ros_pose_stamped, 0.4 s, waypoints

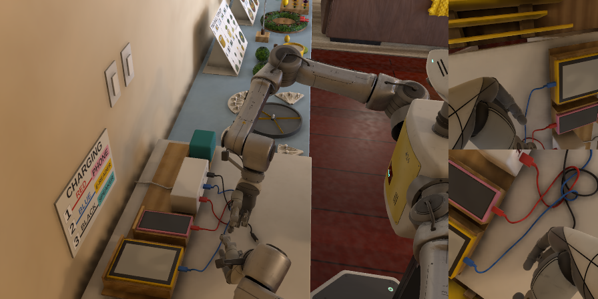R 560 173 922, 13 91 -39, 9 -40 -91, 22, tips 15 23 122, 17 76 124, 6 47 80, -11 43 71. L 565 267 964, 49 -85 -19, 2 -21 98, 16, tips 15 -28 134, 16 -74 136, 7 -47 80, -11 -44 71. Base. Camera 461 921 1805, 12 -77 -63, -98 -17 2
right_pose: {position: {x: 0.5599, y: 0.1731, z: 0.9222}, orientation: {x: -0.833, y: -0.001, z: -0.080, w: 0.547}}
right_gripper: {position: 0.0224}
right_thumb: {thumb_x: 0.0152, thumb_y: 0.0231, thumb_z: 0.1224}
right_index: {index_x: 0.0172, index_y: 0.0762, index_z: 0.1237}
right_middle: {middle_x: 0.0062, middle_y: 0.0472, middle_z: 0.0799}
right_ring: {ring_x: -0.0106, ring_y: 0.0434, ring_z: 0.0712}
left_pose: {position: {x: 0.5649, y: 0.2671, z: 0.9643}, orientation: {x: 0.753, y: 0.167, z: 0.193, w: 0.607}}
left_gripper: {position: 0.0165}
left_thumb: {thumb_x: 0.0148, thumb_y: -0.0279, thumb_z: 0.1340}
left_index: {index_x: 0.0163, index_y: -0.0738, index_z: 0.1356}
left_middle: {middle_x: 0.0071, middle_y: -0.0472, middle_z: 0.0799}
left_ring: {ring_x: -0.0108, ring_y: -0.0436, ring_z: 0.0710}
base: {forward: 0.0000, left: 0.0000, turn_left: 0.000}

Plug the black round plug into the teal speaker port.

right_pose: {position: {x: 0.5512, y: 0.1553, z: 0.9199}, orientation: {x: -0.863, y: -0.170, z: -0.012, w: 0.475}}
right_gripper: {position: 0.0143}
right_thumb: {thumb_x: 0.0154, thumb_y: 0.0282, thumb_z: 0.1222}
right_index: {index_x: 0.0183, index_y: 0.0692, index_z: 0.1227}
right_ring: {ring_x: -0.0106, ring_y: 0.0434, ring_z: 0.0713}
left_pose: {position: {x: 0.5649, y: 0.2673, z: 0.9642}, orientation: {x: 0.753, y: 0.167, z: 0.193, w: 0.607}}
left_thumb: {thumb_x: 0.0148, thumb_y: -0.0286, thumb_z: 0.1342}
left_index: {index_x: 0.0161, index_y: -0.0738, index_z: 0.1355}
left_middle: {middle_x: 0.0071, middle_y: -0.0474, middle_z: 0.0796}
left_ring: {ring_x: -0.0108, ring_y: -0.0437, ring_z: 0.0709}
base: {forward: 0.0001, left: -0.0001, turn_left: 0.000}
